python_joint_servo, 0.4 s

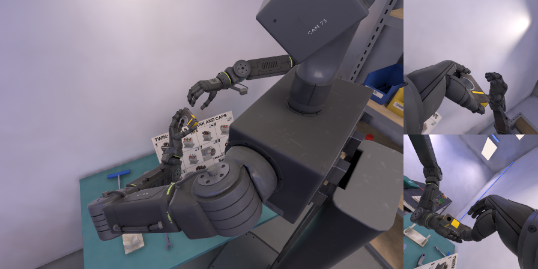R joints 43 70 -56 129 120 -20 -51, 419 -89 481, 23 61 -76, 26 72 65, 39, tips 13 14 104, 18 65 105, 3 65 105, -10 66 102, -23 68 92. L joints 57 31 -108 92 65 63 95, 429 -39 436, -28 -79 54, -96 25 -14, 81, tips 10 4 104, 18 -89 104, 3 -97 103, -11 -95 99, -23 -84 88. Torso joints 941. Base. Camera -23 361 976, 48 -50 -72, -75 -66 -4
right.servo_j([0.752, 1.216, -0.976, 2.251, 2.097, -0.355, -0.882])
right.gripper.move(0.039)
right.move_thumb(0.013, 0.014, 0.104)
right.move_index(0.018, 0.065, 0.105)
right.move_middle(0.003, 0.065, 0.105)
right.move_ring(-0.010, 0.066, 0.102)
right.move_little(-0.023, 0.068, 0.092)
left.servo_j([0.992, 0.540, -1.885, 1.598, 1.127, 1.096, 1.666])
left.gripper.move(0.081)
left.move_thumb(0.010, 0.004, 0.104)
left.move_index(0.018, -0.089, 0.104)
left.move_middle(0.003, -0.097, 0.103)
left.move_ring(-0.011, -0.095, 0.099)
left.move_little(-0.023, -0.084, 0.088)
torso.move(0.941)
base.move(0.000, 0.000, 0.000)

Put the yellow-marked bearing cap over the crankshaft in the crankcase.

right.servo_j([0.722, 1.188, -0.986, 2.241, 2.078, -0.321, -0.910])
right.move_middle(0.003, 0.066, 0.105)
right.move_little(-0.023, 0.067, 0.092)
left.servo_j([0.992, 0.540, -1.884, 1.600, 1.128, 1.096, 1.665])
left.gripper.move(0.070)
left.move_thumb(0.008, -0.026, 0.106)
left.move_index(0.018, -0.091, 0.103)
left.move_middle(0.005, -0.074, 0.105)
left.move_ring(-0.009, -0.079, 0.104)
left.move_little(-0.024, -0.086, 0.087)
